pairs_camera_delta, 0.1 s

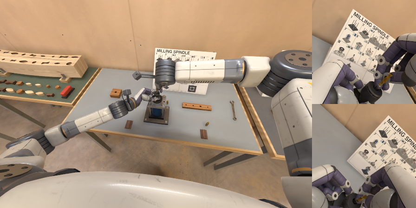R 17 -67 589, -1 61 79, 2 -79 61, 0, tips 15 62 114, 22 46 120, 5 47 119, -10 43 56, -22 42 51. L 9 -43 619, 95 12 28, 8 79 -61, 2, tips 17 -32 125, 17 -53 124, 7 -45 63, -10 -43 56, -22 -42 51. Camera 648, 0 -61 -79

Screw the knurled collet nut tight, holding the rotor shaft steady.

R: position x=-9 y=+8 z=+1 rotation rx=-0.4 ry=-0.5 rz=-1.4 thumb thumb_x=+3 thumb_y=+5 thumb_z=-3 index index_x=-1 index_y=-5 index_z=-1 middle middle_x=+0 middle_y=-5 middle_z=-1 ring ring_x=+0 ring_y=+0 ring_z=+0 little little_x=+1 little_y=-1 little_z=+1 | L: position x=-6 y=-3 z=+0 rotation rx=+0.0 ry=+0.7 rz=-0.3 grip=-2 thumb thumb_x=+3 thumb_y=-37 thumb_z=-17 index index_x=+5 index_y=+27 index_z=-16 middle middle_x=-1 middle_y=+0 middle_z=+0 ring ring_x=+0 ring_y=+0 ring_z=+0 little little_x=+0 little_y=+0 little_z=+1
